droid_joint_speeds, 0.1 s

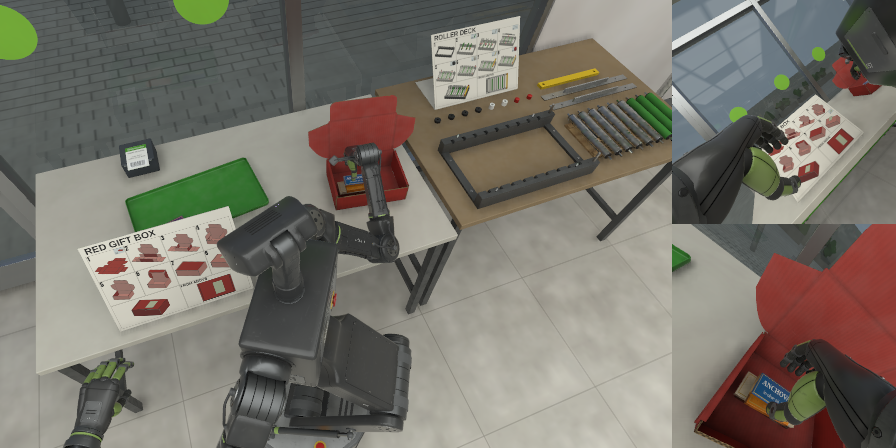R joints -46 14 103 118 54 -89 2, -40 -634 121, 1 -2 -100, 38 -92 2, 57, tips 15 11 125, 21 83 126, 4 83 125, -12 83 122, -27 85 110. L joints 21 52 10 114 126 -82 -43, 355 218 283, 9 -61 -79, -10 78 -62, 51, tips 15 -14 124, 21 -79 125, 4 -80 125, -12 -80 122, -28 -82 109. Torso joints 377. Base. Camera -135 397 1319, 8 -55 -83, -99 -17 2

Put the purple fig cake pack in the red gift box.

[0.19, 0.12, -0.51, 0.60, -0.32, -0.18, 0.57, 0.40, 0.000, 0.000, 0.000, 0.000, 0.000, 0.000, 0.000, 0.000, 0.000, 0.000, 0.000, 0.000, 0.000, 0.000, 0.000, 0.00, 0.00, 0.00, 0.00, 0.00, 0.00, 0.00, 0.47, 0.000, 0.000, 0.000, 0.000, 0.000, 0.000, 0.000, 0.000, 0.000, 0.000, 0.000, 0.000, 0.000, 0.000, 0.000, 0.000, 0.000, 0.000, 0.00]
